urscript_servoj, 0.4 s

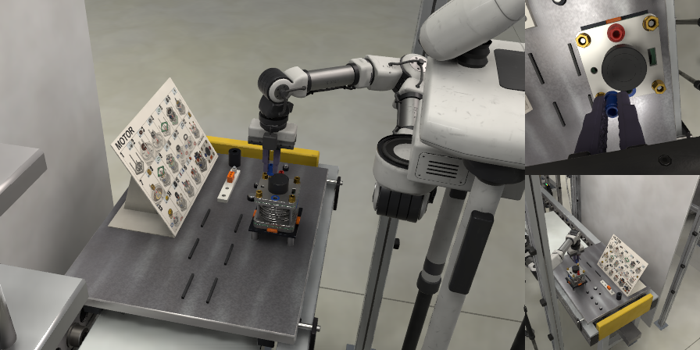R joints 92 108 -74 130 -67 91 126, 557 -136 215, 1 -1 -100, -100 -8 -1, 12. Torso joints 685. Base. Camera 281 991 965, 21 -80 -56, -96 -28 3
servoj([1.6102, 1.8800, -1.2842, 2.2661, -1.1680, 1.5868, 2.1958])
rq_move(227)
set_torso([0.685])
set_base([0.000, 0.000, 0.0000])

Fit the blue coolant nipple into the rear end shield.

servoj([1.6185, 1.8439, -1.3427, 2.3811, -1.2256, 1.5302, 2.2793])
rq_move(255)
set_torso([0.684])
